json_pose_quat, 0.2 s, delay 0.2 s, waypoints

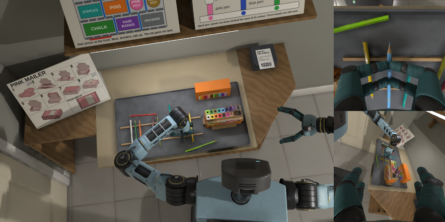R 356 -181 318, 15 88 -45, 87 10 49, 112, tips 19 -66 131, 19 66 131, -19 66 131, -19 -66 131. L 413 250 25, 0 0 -100, -17 99 0, 0, tips 19 7 108, 19 -7 108, -19 -7 108, -19 7 108. Base. Camera -169 115 1729, 38 12 -92, 6 -99 -10
{"right": {"position": [0.356, -0.181, 0.318], "rotation": [0.213, -0.467, -0.710, -0.482], "gripper": 0.112, "thumb": [0.019, -0.066, 0.131], "index": [0.019, 0.066, 0.131], "middle": [-0.019, 0.066, 0.131], "ring": [-0.019, -0.066, 0.131]}, "left": {"position": [0.413, 0.250, 0.025], "rotation": [0.000, -0.084, 0.997, -0.002], "gripper": 0.000, "thumb": [0.019, 0.007, 0.108], "index": [0.019, -0.007, 0.108], "middle": [-0.019, -0.007, 0.108], "ring": [-0.019, 0.007, 0.108]}, "base": [0.000, 0.000, 0.000]}

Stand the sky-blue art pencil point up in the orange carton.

{"right": {"position": [0.356, -0.180, 0.318], "rotation": [0.218, -0.466, -0.709, -0.482], "gripper": 0.111}, "left": {"position": [0.413, 0.251, 0.031], "rotation": [-0.001, -0.080, 0.997, 0.000], "thumb": [0.019, 0.001, 0.104], "index": [0.019, 0.002, 0.101], "middle": [-0.019, 0.000, 0.103], "ring": [-0.019, -0.001, 0.103]}, "base": [0.001, -0.001, 0.000]}
